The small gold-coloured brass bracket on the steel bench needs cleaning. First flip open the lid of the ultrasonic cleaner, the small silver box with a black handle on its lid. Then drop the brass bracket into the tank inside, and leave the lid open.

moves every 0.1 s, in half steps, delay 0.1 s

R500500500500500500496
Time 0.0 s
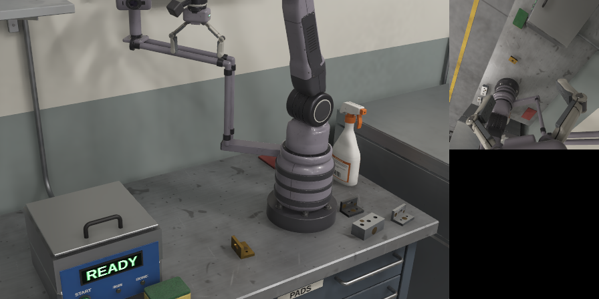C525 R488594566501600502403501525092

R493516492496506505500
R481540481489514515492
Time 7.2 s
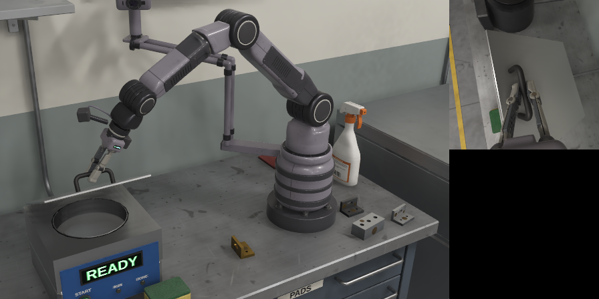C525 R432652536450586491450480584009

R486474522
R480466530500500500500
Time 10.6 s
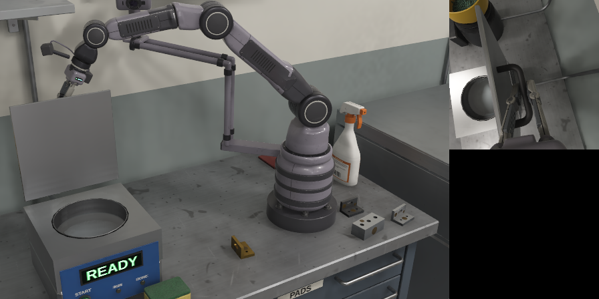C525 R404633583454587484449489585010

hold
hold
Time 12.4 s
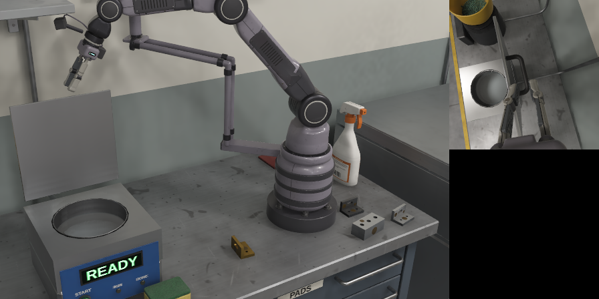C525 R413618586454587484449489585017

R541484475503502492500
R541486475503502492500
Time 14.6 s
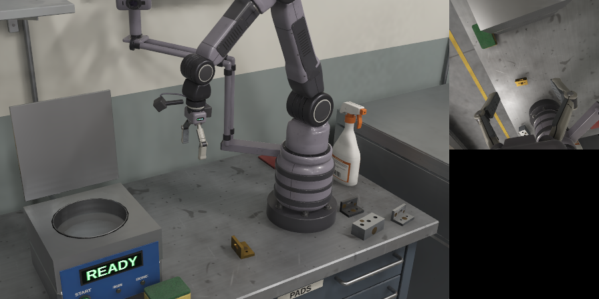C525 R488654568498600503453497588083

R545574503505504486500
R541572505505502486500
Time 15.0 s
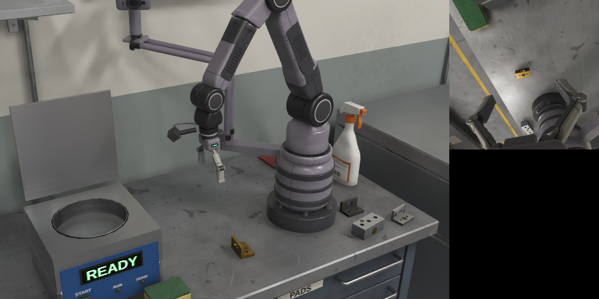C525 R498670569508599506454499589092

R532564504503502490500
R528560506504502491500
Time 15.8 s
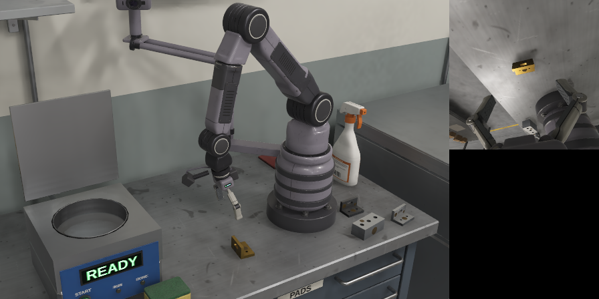C525 R509696571522597510457500590092

R508526503501500496500
hold
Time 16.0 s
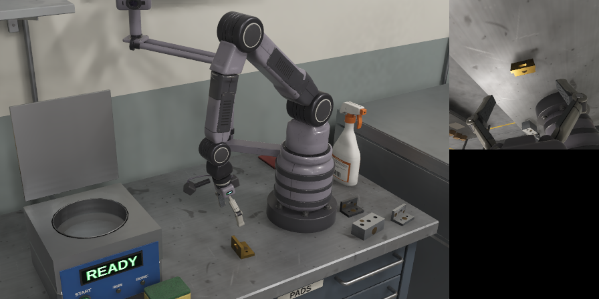C525 R510700571524596511457500590092

R500502500
hold
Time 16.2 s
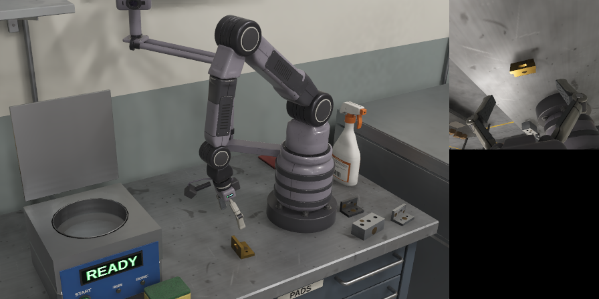C525 R511702571526596512457501590092

R500502500
R503516502500502500500
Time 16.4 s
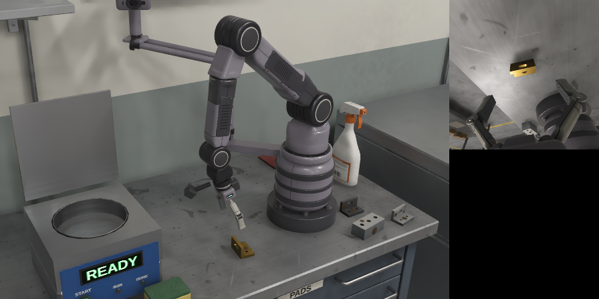C525 R511702571526596512457501590092

R508532503500502500495
R509546504
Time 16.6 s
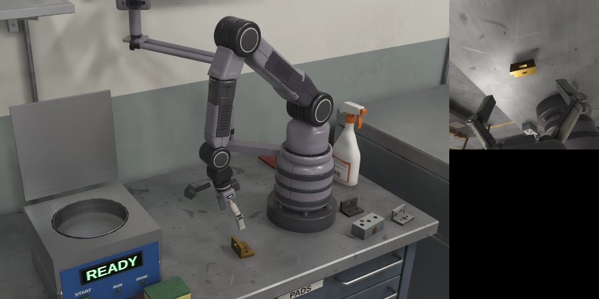C525 R511704572526596511457501590092

R510556503500500500492
R512556501500502500500
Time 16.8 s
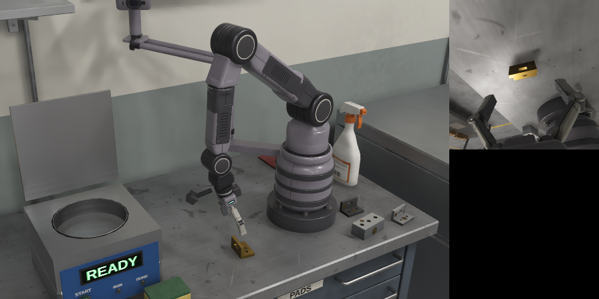C525 R512709572526596511457501590088

R509552502
R506544502
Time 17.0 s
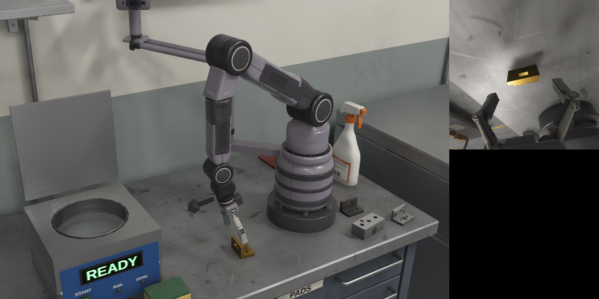C525 R513715572526596511458501591084

R506536502
R504526501
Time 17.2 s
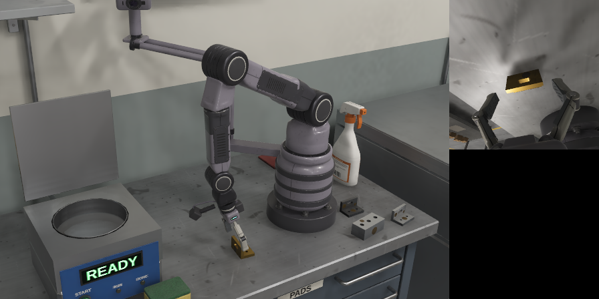C525 R514719572526596511458501591084

R503518502500502500497
R502510501
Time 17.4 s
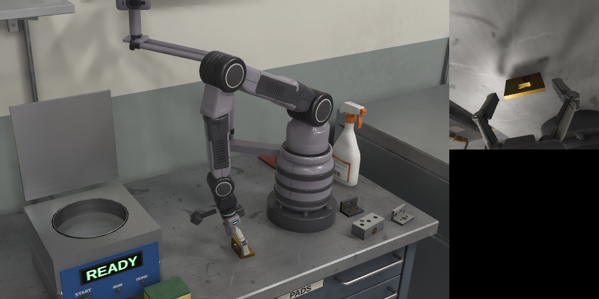C525 R514723573526596511458501591084

hold
hold
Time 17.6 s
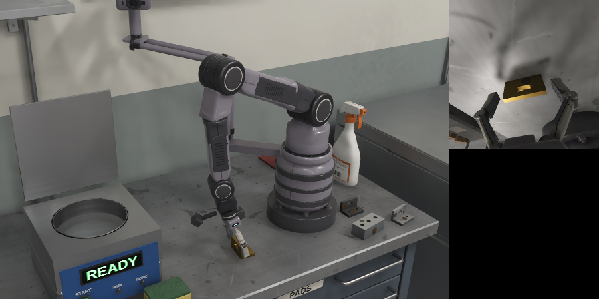C525 R515724573526596511459501591081

R500498500500500500465
hold
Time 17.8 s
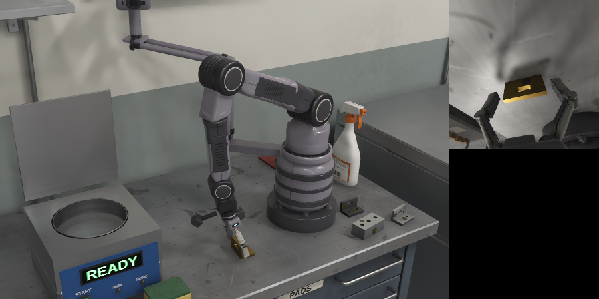C525 R515724573526596511459501591081

R500500500
hold
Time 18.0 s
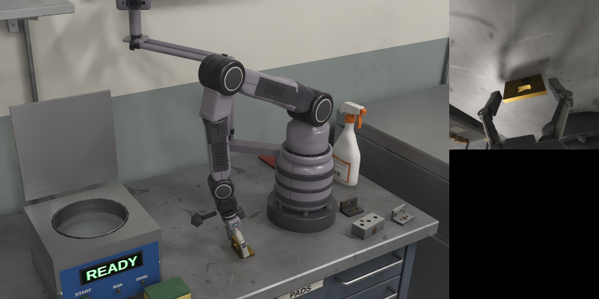C525 R515724573526596511459501591071

hold
hold
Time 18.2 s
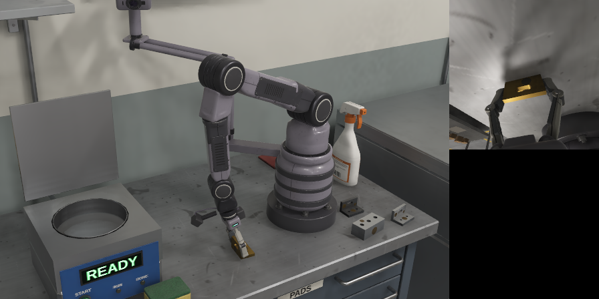C525 R515724573526596511459501591060

hold
hold
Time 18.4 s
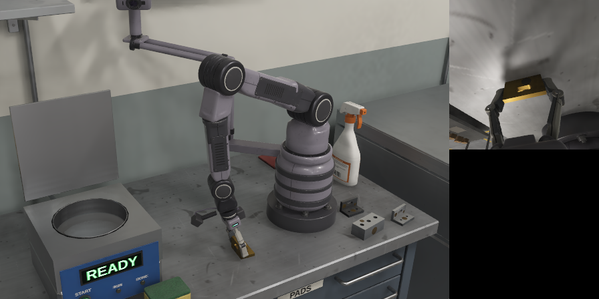C525 R515724573526596511459501591060

R498488499
R495478496
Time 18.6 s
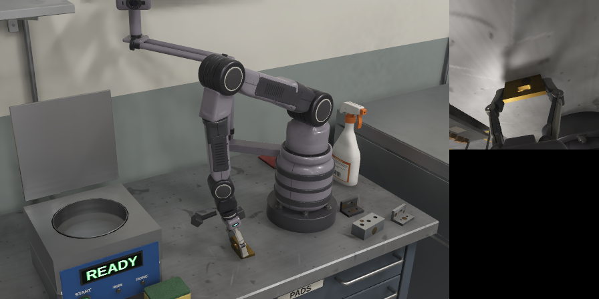C525 R515724573526596511459501591060

R495470496
R494466498
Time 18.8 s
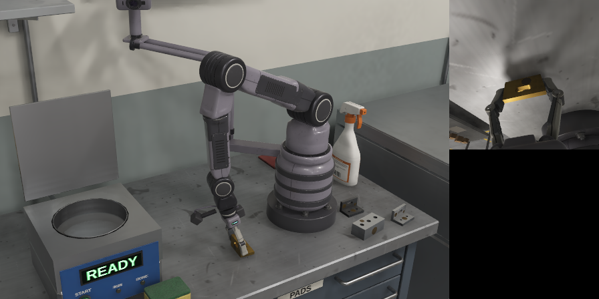C525 R514722572526596511459501591060

R492464497
R491462498
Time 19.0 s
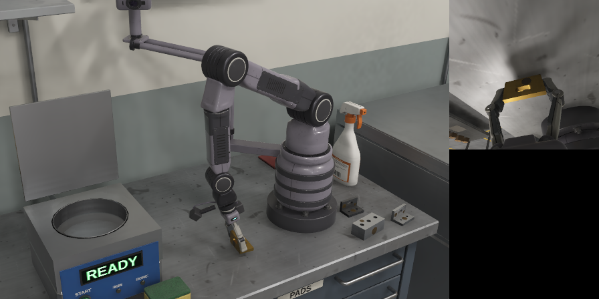C525 R514718572526596511459501591060

R490458497
R486450495
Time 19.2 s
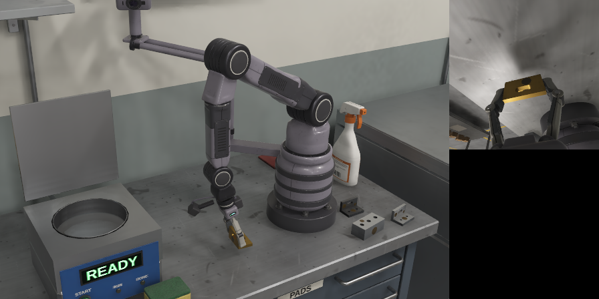C525 R513714572526596511459501591060

R482444491
R476438492
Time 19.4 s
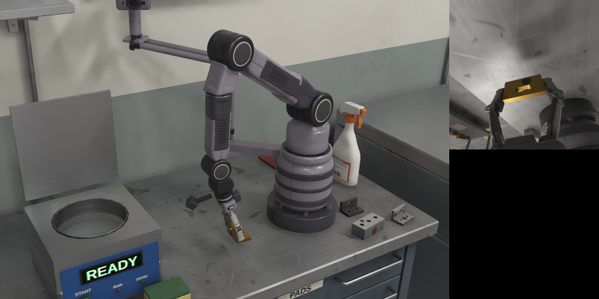C525 R511709571526596511459501591060

R470432490499500502500
R465430490499498504500
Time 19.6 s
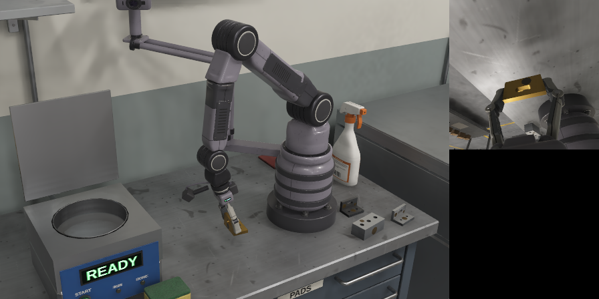C525 R509703570526596511459501591060

R461428489498498506500
R452428487496500505500
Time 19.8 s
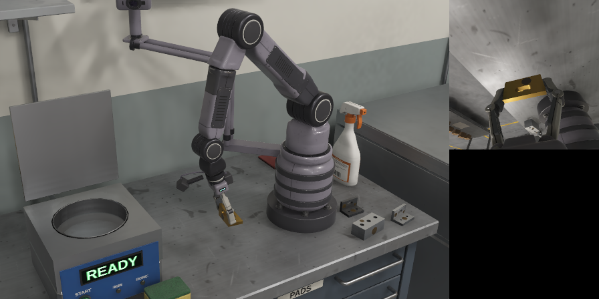C525 R505695569525596511459501591060

R443428486496500505500
R435428484498498506500
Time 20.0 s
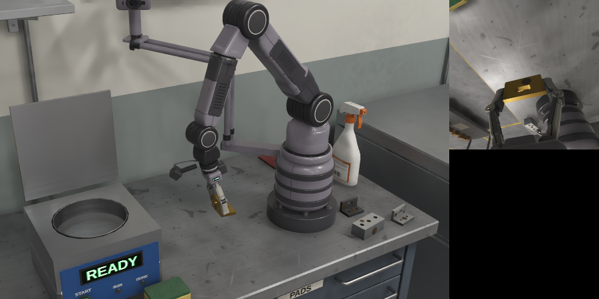C525 R500688568523597509459501591060

R427432478497498508500
R421436476497498508500
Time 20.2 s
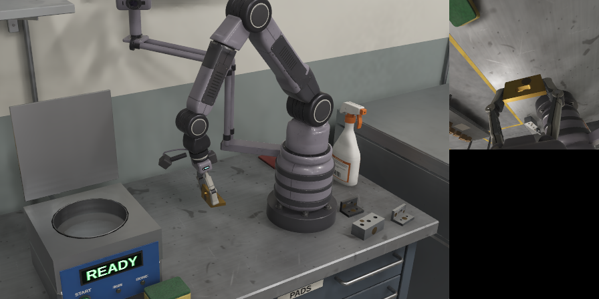C525 R493680566521597509458501591060

R418444477497498508500
R415452477497498508500
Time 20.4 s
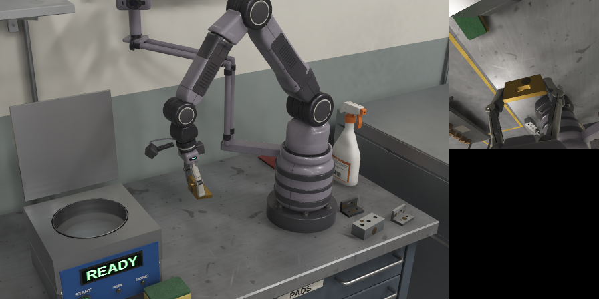C525 R485673564518598508457501590060

R411462477497500508500
R409468475497500508500
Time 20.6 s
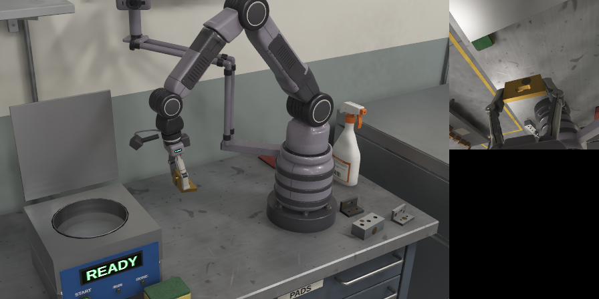C525 R476668561515599507457501590060

R409478475496498505500
R409486478496498505500
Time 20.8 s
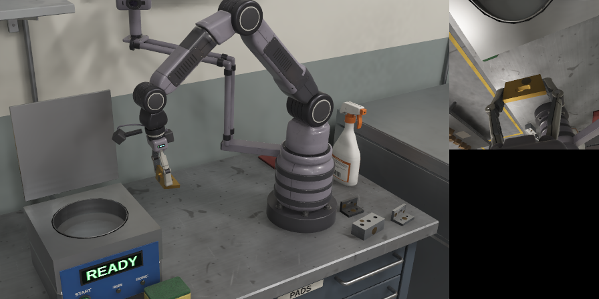C525 R466664559513599505457501590060

R415494477497498508500
R422502478497500508500
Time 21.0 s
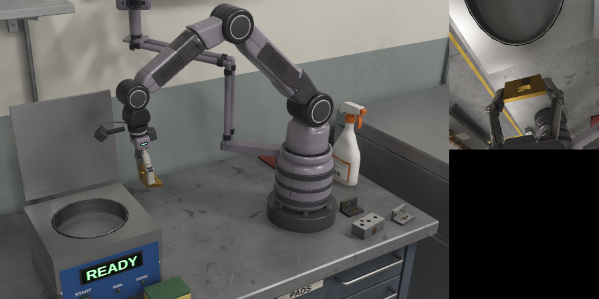C525 R456663556511599504456501590060

R431508479498500506500
R438514479496500505500
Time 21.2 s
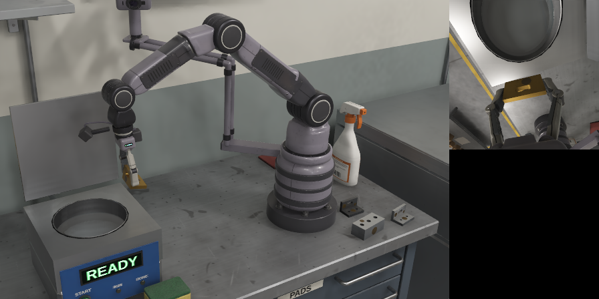C525 R448663554508600503456501590060

R446518483
R452520485499500502500
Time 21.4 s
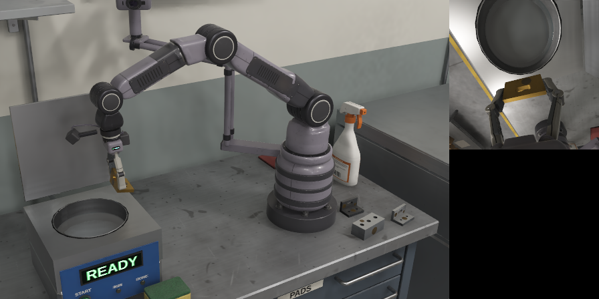C525 R441664552507600502456501590060

R459520488
R467520488
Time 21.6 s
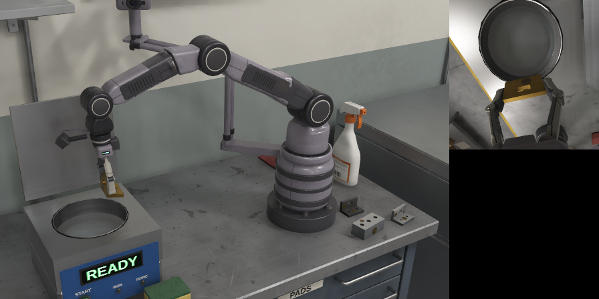C525 R436667550506600502456501590060

R471520489
R474520491
